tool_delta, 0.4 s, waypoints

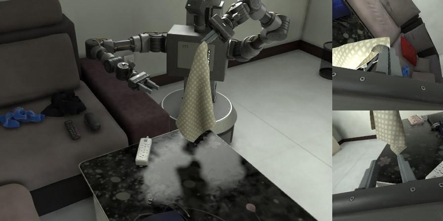R -60 814 1484, 76 16 -63, -64 1 -77, 40. L 156 517 1340, -72 38 -58, -68 -57 46, 2. Camera 1026, 0 53 85, 100 0 0

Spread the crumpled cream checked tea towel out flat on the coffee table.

R498508502508502499500 L497504497487480444499
